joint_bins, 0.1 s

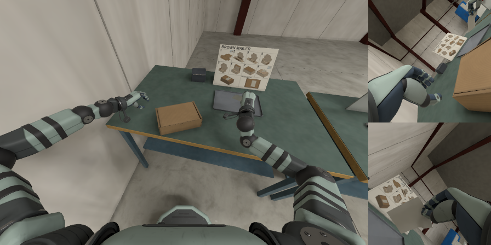R joints 50 49 113 102 -54 51 -145, 652 -316 1054, 80 -30 -53, 50 -18 85, 0, tips 13 35 104, 17 43 105, 4 42 106, -10 38 101. L joints 102 61 67 97 6 -2 -86, 628 210 1033, 45 -33 -83, -67 48 -56, 30, tips 13 -18 104, 17 -61 106, 3 -61 105, -10 -61 102. Torso joints 740. Base. Head 0 50. Camera 132 0 1469, 64 0 -77, 0 -100 0

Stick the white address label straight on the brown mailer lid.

129 122 125 133 126 128 122 0 128 128 128 128 128 128 128 128 128 128 128 128 127 127 128 128 127 129 128 95 128 128 128 128 128 128 128 128 128 128 128 128 128 128 128 128 128 128
